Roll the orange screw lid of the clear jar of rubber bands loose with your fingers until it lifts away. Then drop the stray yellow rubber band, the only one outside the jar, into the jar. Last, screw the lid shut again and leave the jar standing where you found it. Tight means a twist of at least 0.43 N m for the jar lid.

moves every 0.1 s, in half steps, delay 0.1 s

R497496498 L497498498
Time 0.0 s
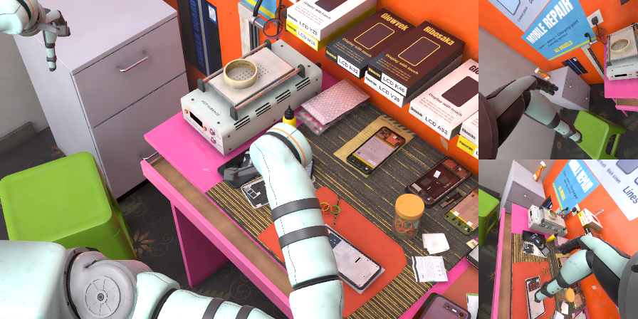C551 R502738435500600500506500600081t513490603i518589604m503589605e512722344 L398718501500600500494500400081t513510603i518411604m503410605e327693457

R517510501500504500500e504520505 L506510495500500490500
R549530505500510500500e504534505 L522530491498500476500
R570544508500514500500e502534501 L531542489497500468500
R573548510501514498500e500524500 L533546487497500465500
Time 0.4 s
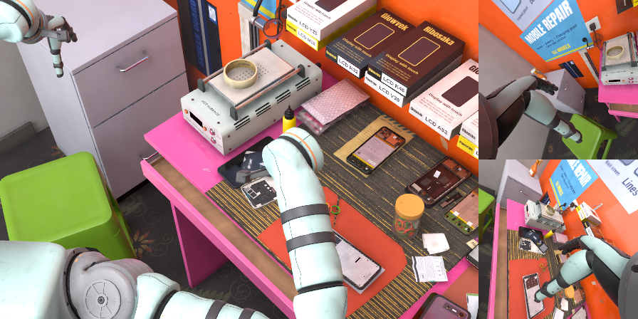C551 R509743436499600500511500599081t513490603i518589604m503589605e512725345 L402723500511599499494500400081t513510603i518411604m503410605e325696459

R571546509501514498500e500516503 L533546487497500465500
R571546506501516498500e503518510 L533546487497500465500
R572546508501516498500 L534544486497500465500
R572546508501516498500 L532546484498500463500
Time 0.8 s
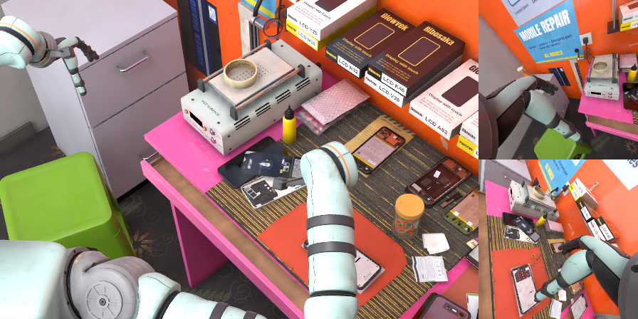C551 R525754439499600500522500598081t513490603i518589604m503589605e512730345 L411733497537593497494499400081t513510603i518411604m503410605e321707462

R572548508500516497500 L534550486498498463500
R574546509500514497500 L534548488497498465500
R573546510501514498500 L533548487497500465500
R570546514501514498500 L534548486497500465500
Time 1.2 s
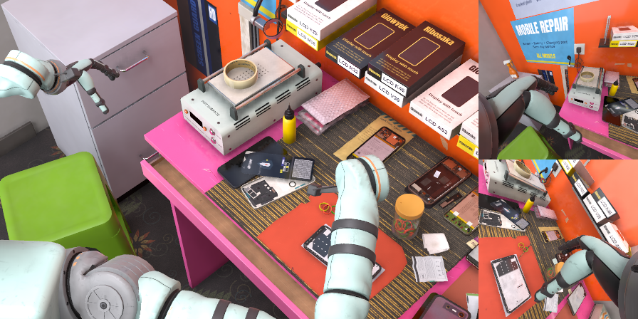C551 R542765441499600499532501595081t513490603i518589604m503590605e513733349 L420744495560580496494499400081t513510603i518411604m503410605e319722464

R568544520501512496500 L533548487497500465500
R566544528501508496500 L534548486498500463500
R565544537501506498500 L535550487498500463500
R562542545 L535550487498500463500
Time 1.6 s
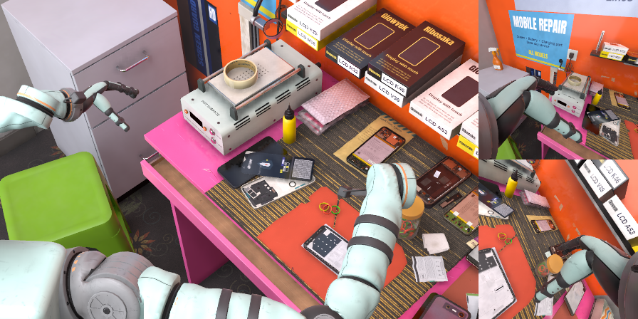C551 R557777447499600499539501592081t513490603i518589604m503590605e515735358 L429754492579561494494498400081t513510603i518411604m503410605e319740462

R554536544 L534550488497500465500
R544530538 L534550488497498465500
R529518525 L524536488498498473500
R511504509 L509514492500500487500
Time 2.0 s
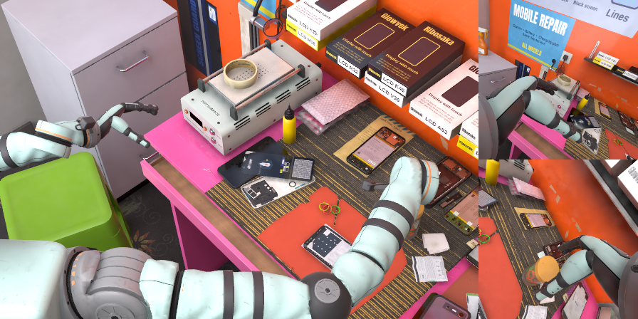C551 R568785456499600499540501592081t513490603i518589604m503590605e517739374 L437765490592539493494497400081t513510603i518411604m503410605e324760455

hold
hold
hold
hold
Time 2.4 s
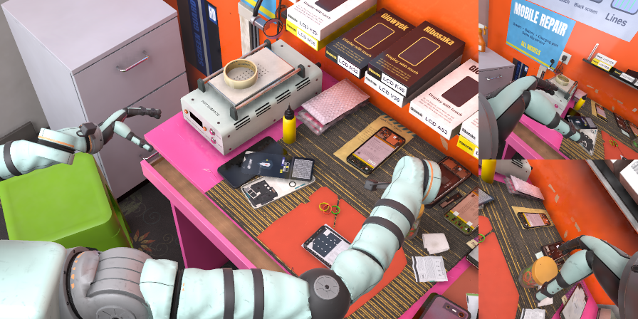C551 R569785456500600500540500592081t513490603i518589604m503590605e517741376 L438766489593536493494498400081t513510603i518411604m503410605e324764453

hold
R495492496 L497494500
hold
hold
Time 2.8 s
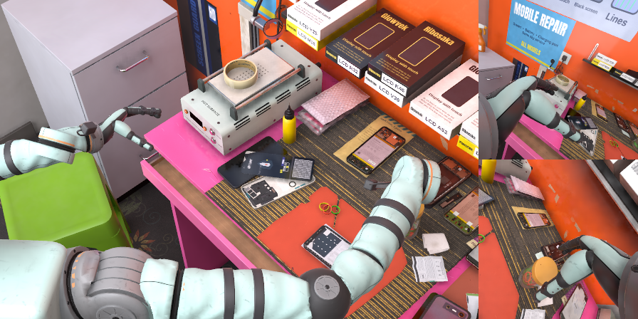C551 R569785456500600500540500592081t513490603i518589604m503590605e517740376 L438766490593536493494498400081t513510603i518411604m503410605e324764453

hold
R498498499m500499500
R501514498t500505501i500495501m500495500
R502528497501500498500
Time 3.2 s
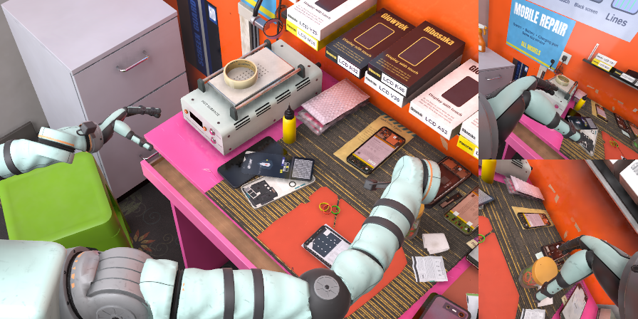C551 R569786457500600500540500592081t513490603i518589604m503589605e517740376 L438766490593536493494498400081t513510603i518411604m503410605e324764453

R501528498i500495501m500495500
R501522498t500505500i500495500m500495500
R500510497t500505501i500497500m500499500
R497500498t500518501i500489501m500495500
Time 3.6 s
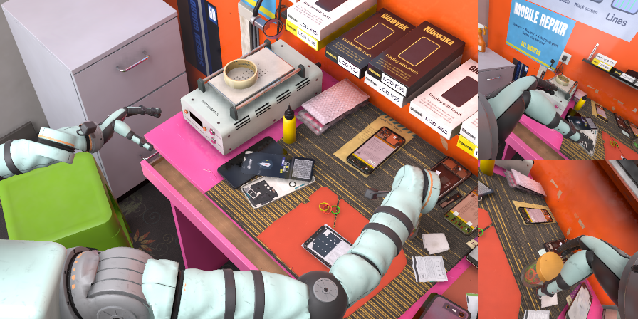C551 R570792456500600500540500592072t513497604i518581606m503582605e516744377 L438766490593536493494498400081t513510603i518411604m503410605e324764453

Rt500504500i500498500m500498500
Rt500514500i500491501m500494500
Rt500492499i500504499m500501500
Ri500505499m500501500
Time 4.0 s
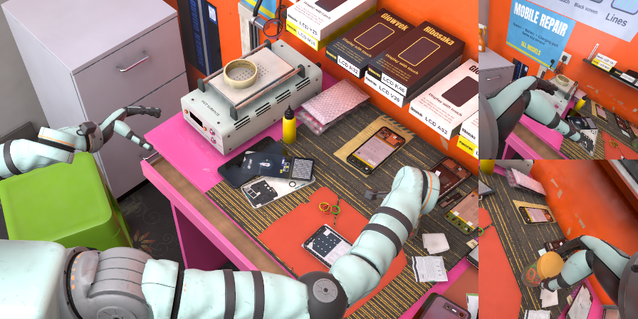C551 R570792456500600500540500592056t513508605i518575606m504578605e516745377 L438766490593536493494498400081t513510603i518411604m503410605e324764453

Rt500490499i500506499
Rt500496500i500502500
Rt500499500
Rt500505500i500495500m500495500
Rt500504500
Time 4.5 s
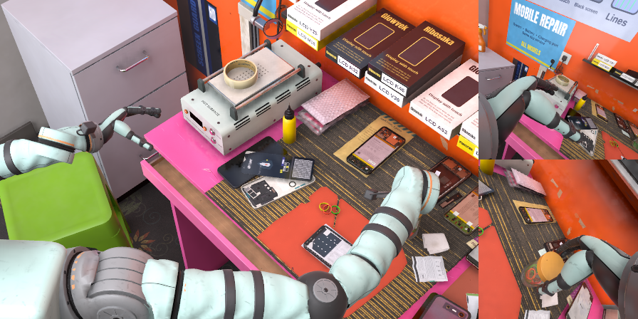C551 R570792457500600500540500592069t513498605i518580605m504580605e516745377 L438766490593536493494498400081t513510603i518411604m503410605e324764453

Rt500504500i500496500m500495500
Rt500504500i500495500m500495500
Ri500495500m500495500
Rt500504500i500496500m500495500
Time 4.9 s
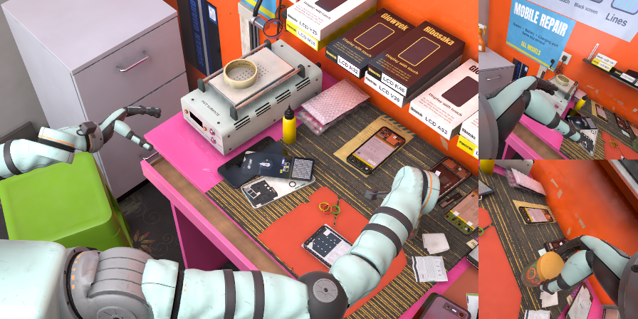C551 R570792457500600500540500592058t513503605i518574605m504574605e516745377 L438766490593536493494498400081t513510603i518411604m503410605e324764453

Rt500499500i500499500m500495500
Rt500514499i500491499m500496499
Rt501530495i500481497m500492498
Rt503542489i499475495m500488497
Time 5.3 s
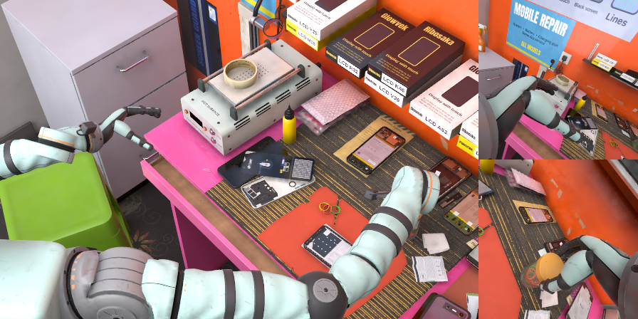C551 R570792457500600500540500592053t513504605i518571605m504570605e516745377 L438766490593536493494498400081t513510603i518411604m503410605e324764453

Ri499475495m500487497
Rt504541488i499472494m500483497
hold
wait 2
R477460490500502500500 L516518492499498484500e516536482
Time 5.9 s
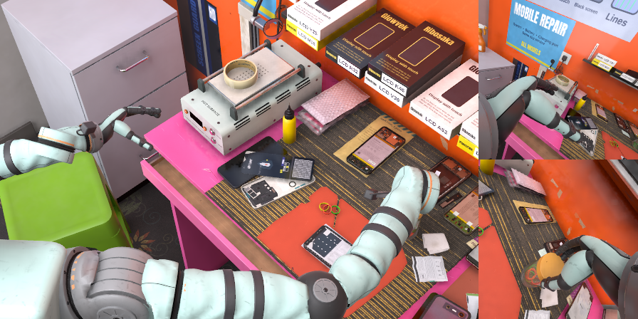C551 R570792457500600500540500592050t513507605i519569605m502570605e516745378 L438766490593536493494498400081t513510603i518411604m503410605e324764453

R453430486500504500500 L533542487498498470500e535572454
R427438500500506500500 L537548485497500465500
R409458516500506500500 L535548487498498463500
R402476523500506503500 L534550488498498466500
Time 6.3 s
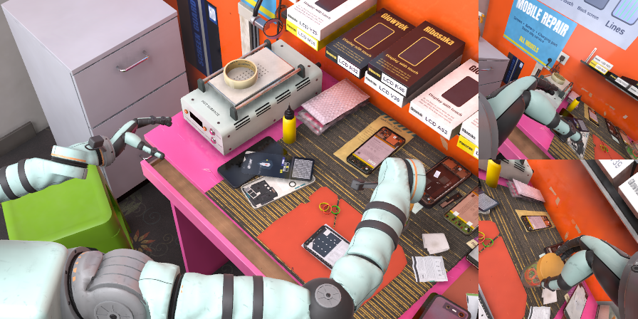C551 R561783456501600500543499590050t513507605i519569605m502570606e517736369 L444772488598519493493497400081t513510603i518411604m503410605e330776445

R401482527500506503500 L531544489499498469500
R401486530500506500500 L519526489499498482500
R401486530500506500500 L505510494
R400484529500506503500
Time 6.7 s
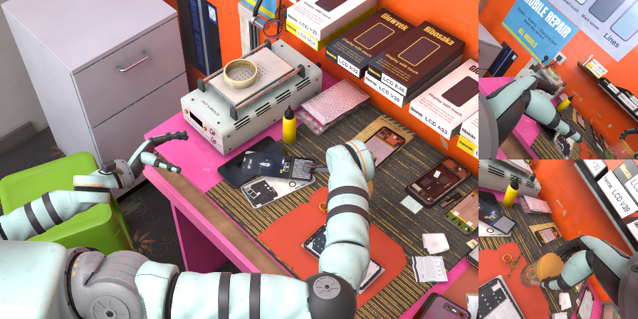C551 R540779462501600500547499588050t513507605i519569605m502570606e517728368 L451781486600498494494497400081t513510603i518411604m503410605e342787429

R400486529500506503500e499464537 L496496499
R400486529e496456548
R402486529502506501500e494460554
R405484525500508503500e499504550
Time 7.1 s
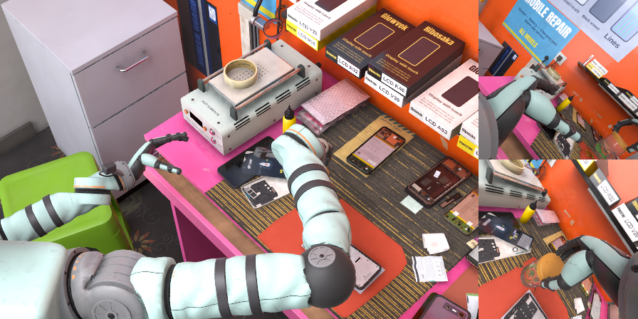C551 R518777469501600500551499586050t513507605i519569605m502570606e517719376 L451781486600498494494497400081t513510603i518411604m503410605e342788429

R404484527500506503500
R401486530500506500500
R403486531500506500500
R400484532502504501500
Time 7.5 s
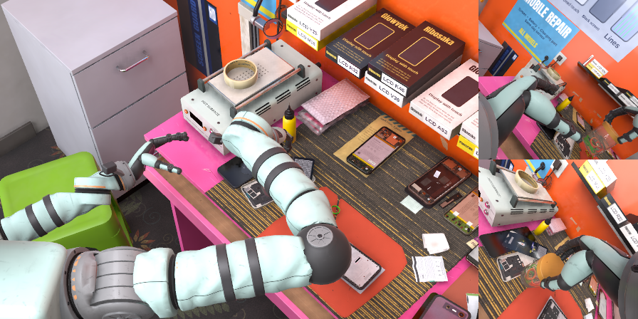C551 R498775475501600500556500583050t513507605i519569605m502570606e517726388 L451781486600498494494497400081t513510603i518411604m503410605e343788429

R398484530502504501500t503541487m502484495
R399486526500506500500
R400488522500506500500
R399490516500504500500
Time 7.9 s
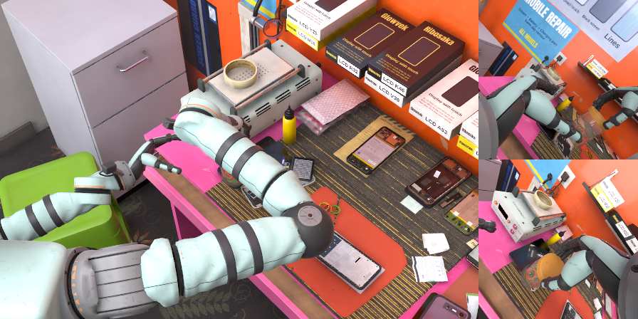C551 R476773482500600500560500580050t513507605i519569605m504570605e511737407 L451781486600498494494497400081t513510603i518411604m503410605e342788429

R400494509500504500500
R407494507502504501500
R416494504502504501500
R432496500e457502550
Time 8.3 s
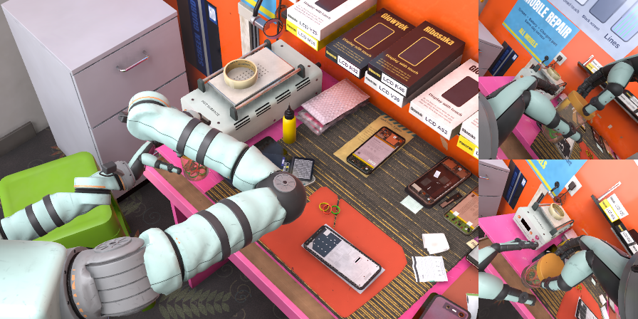C551 R455772485501600500562499578050t513507604i519569605m504570605e501739425 L451781486600498494494497400081t513510603i518411604m503410605e343788429

R450496499
R473496499
R491498498499502502500
Rt504529487i498474491m500483497
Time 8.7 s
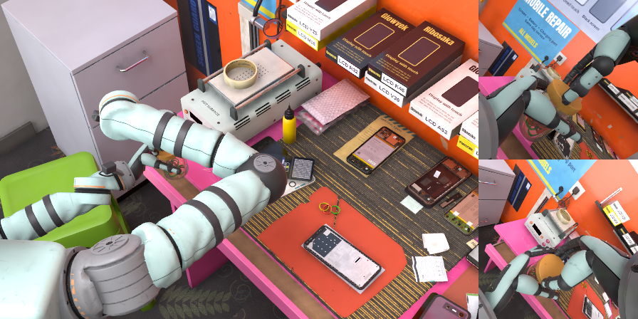C551 R444772486501600501563499577024t513525602i518560604m504563603e494738433 L451782486600498494494497400081t512512603i518411604m503410605e343788428

Rt501511496i499478492m500486498
Rt500504500i500480492 Lt504495502
Rt500499502i503484494m500491498 Lt505494503
Rt500497503i504488496m500494499 Lt505493503
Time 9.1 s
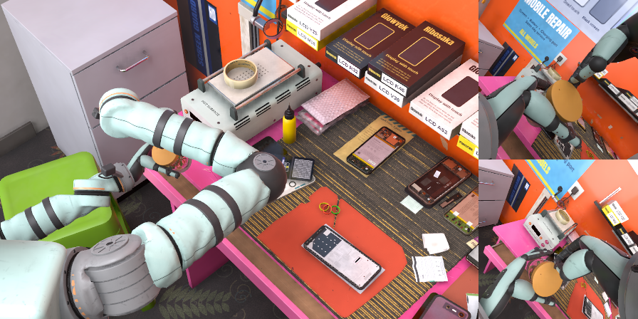C551 R444771487500600501564499577000t514547594i513551603m504554603e494737433 L450782486600498495495498400081t510515601i518411604m503410605e342789427

Rt500492504i503491497m500495499 Lt506492503
Rt499488506i501495499m500497500 Lt506491503
Rt498484507i500498499m500498500 Lt506492503
Rt497479508i500501500m500500501 Lt506493503
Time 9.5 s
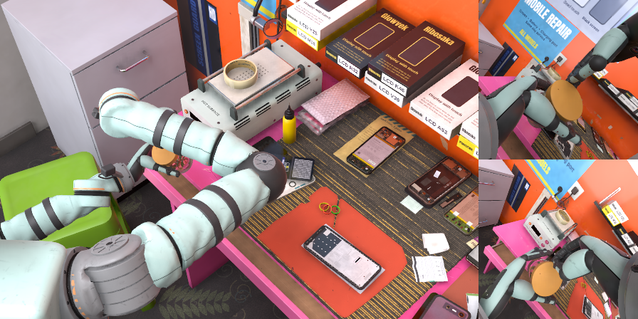C551 R444771487500600501564499577000t516546595i517551604m504554604e494737433 L450782486600497495495498400081t511512603i518411604m503410605e343789427

Ri500501500
hold
Rt500495501
Rt500501500i500494499m500494498
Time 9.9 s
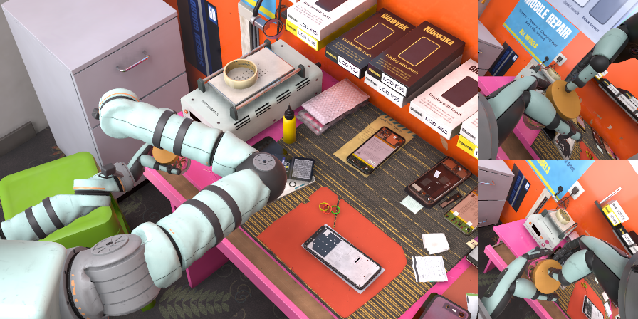C551 R444771486500600501564499577019t513527603i517557605m504560606e494737433 L450782486600497495495498400081t514510604i518411604m503410605e343789427

Rt500503500
Rt500503499i500493498m500493498
Rt501503499i500492498 Lt503496501
Rt501504499i500492498m500493498
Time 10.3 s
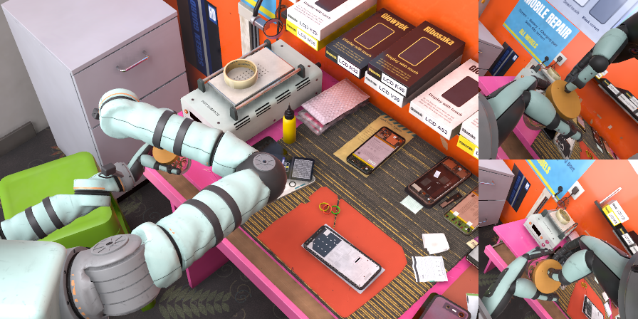C551 R444771486500600501564499577017t513528603i518557605m504560606e494738433 L450782486600498495495498400081t514510604i518411604m503410605e343789427

Ri500492498m500493498
Rt500504499i499492498m500493498 Lt502496501
Rt500503499i499491498m500493498 Lt502496501
Rt500504498i499491497m500493498
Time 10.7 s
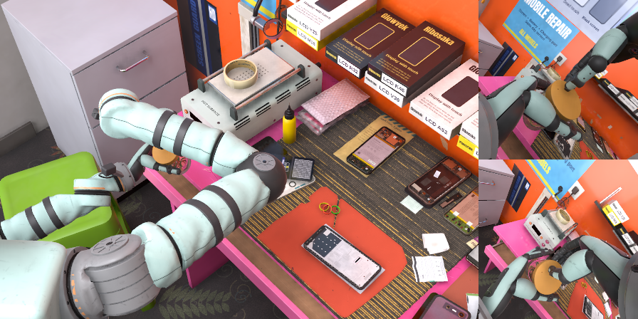C551 R444771486500600501564499577011t514532602i518554605m504558605e494738433 L450782486600498495495498400081t514510603i518411604m503410605e343788427

Rt500503499 Lt502497501
Lt502497500
R495502494498500499500
Lt503497500
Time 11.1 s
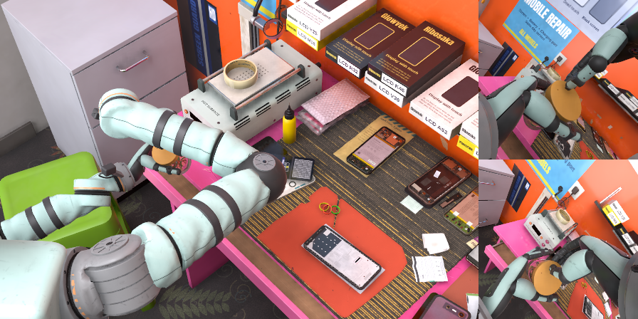C551 R444771486500600501564499577008t514534601i517553604m504557605e494738433 L450782486600498495495498400081t513509603i518411604m503410605e343789427

Lt504498500
R498502493 Lt503499500
hold
hold
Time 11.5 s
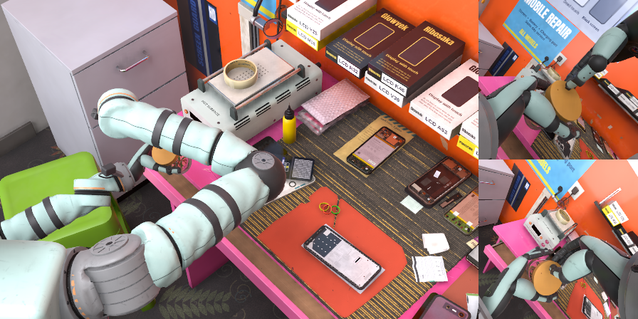C551 R444771486501600501564499577008t514535601i517553604m504557605e494737433 L450782486600498495495498400081t514506603i518411604m503410605e343789427

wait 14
Lt504500500
hold
hold
hold
hold
Lt502500500
Lt503500500
hold
hold
hold
hold
hold
hold
hold
hold
hold
Lt503498501i500503501m500506500
Li500506501m500519500
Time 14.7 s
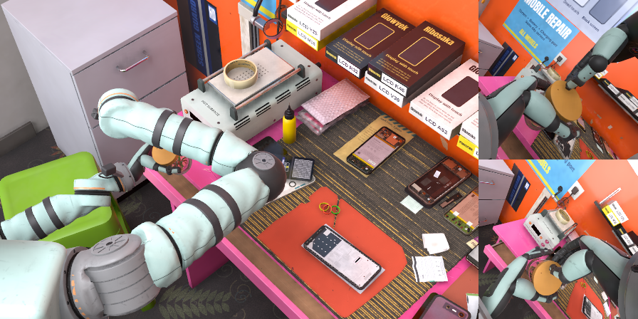C551 R444771486501600501564499577008t514535601i517553604m504557605e494737433 L450782486600497495495498400081t514506603i518411604m503410605e343789427

Li501520504m500519501
Li502521503m499514502
Li501521501m500517498
Li500521498m500518496
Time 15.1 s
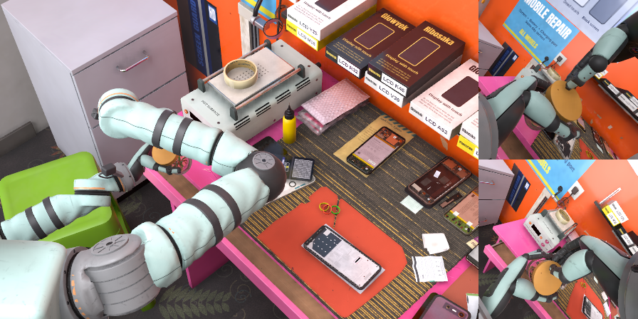C551 R444771486501600501564499577008t514535601i517553604m504557605e494737433 L450782486600497495495498400065t514506603i519428608m503429606e343789427

Li499520496m501519494
Rt500503499i500492498m500493498 Li498520495m500518493
Ri500491497 Li498519494m500518492
Li498519493m501518492
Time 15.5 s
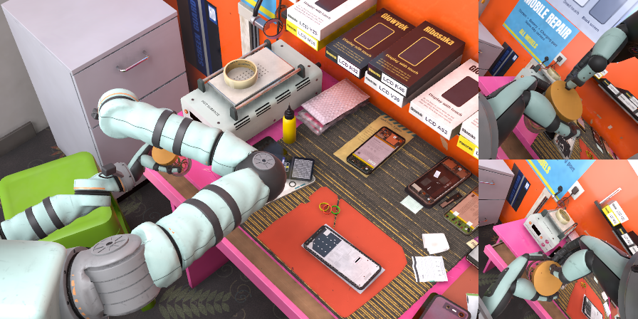C551 R444771486501600500564499577008t514535601i517553604m504557605e494737433 L450782486600497495495498400051t515506603i519444607m503440605e343789427

Rt501506498i500488497m500490498 Li498519492m502517491
Rt501506498i499487497 Li498518491m501514493
Rt501507497i499487496 Lt498490503i500503499m500499501
Ri499487495m501490496 Lt498471501i501510497m501502500
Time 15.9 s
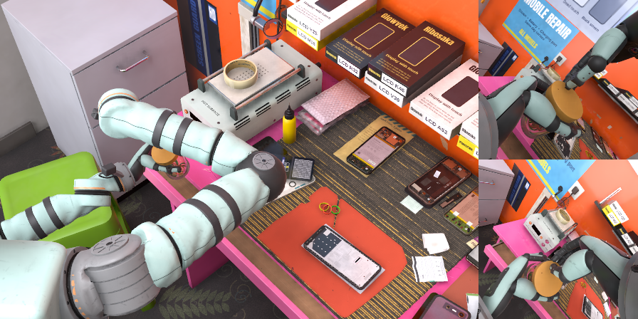C551 R444771486501600500564499577005t514537600i518552605m503556606e494737433 L450782486600497495495498400046t516507603i516451604m503446603e343789427

Rt501505498 Lt500455497i501520492m501508498
Ri499487495 Lt505451494i499525488m501512495
Rt500503499 Lt508458494i499527487m500513494
Li500525488m500513494
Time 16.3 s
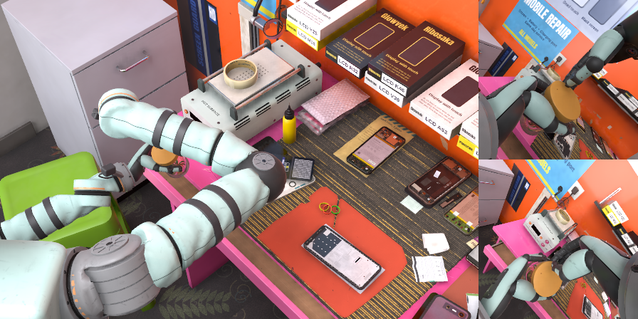C551 R444771487501600501564499577000t515541598i518551604m504555605e494737433 L450781486600497495495498400038t509496604i516448605m504444605e343789427

Lt509465495i499524489
hold
hold
R495500491t499497502i500491497m500494498 Lt510466495
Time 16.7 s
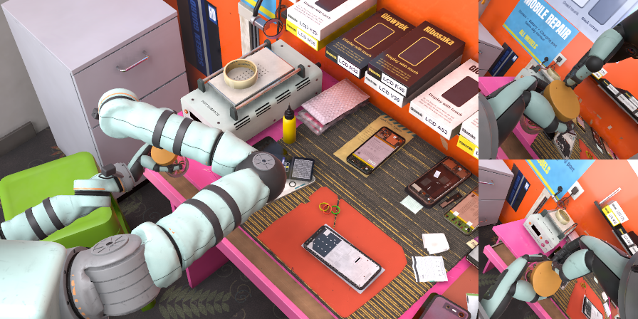C551 R444771487501600501564499577000t515542598i517551605m504555605e494737433 L450782486600497495495498400034t511493603i518448604m503444605e343789427

R495498491t499482507i500508502m500509501
R496494492t498461508i500523502m500521501
R498488493t499457504i500528500m500525500e503486500
R498484496t499468499i500526497m500522498e506480499 L500496500
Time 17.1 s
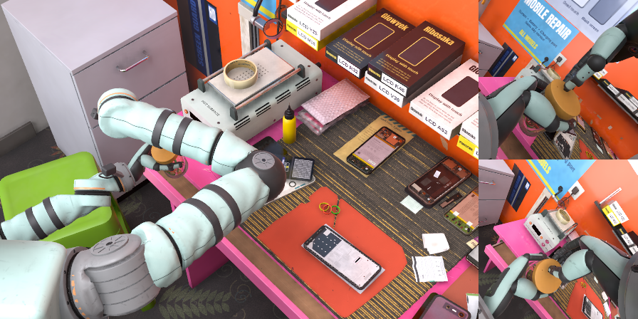C551 R444771486501600500564499577026t513525605i518562607m504565607e494737433 L450781486600497495495498400033t517493604i517448604m503446604e343788427

R497482498t500484498i500514498m500512498e502480501
R497488498i500504499e502490501
Lt501467495i500524490
hold
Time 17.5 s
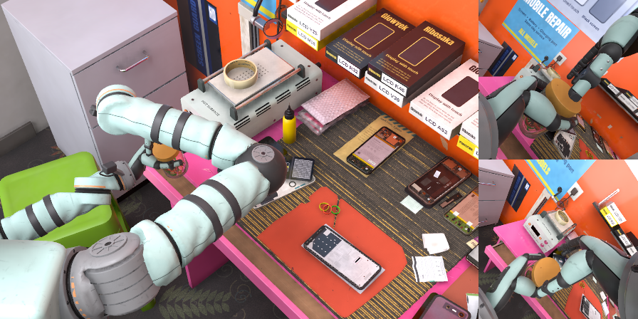C551 R444769486501600500564500577079t513494605i518586605m504585605e495732433 L451781486600498494494497400033t519493604i517448604m503446604e343788428

hold
R497496498500462500500t500502500i500498500m500498500 Lt500467495
R497496498500422500500t500506501i500495501m500497500
R502498497502410501500t500501500i500499500m500498500
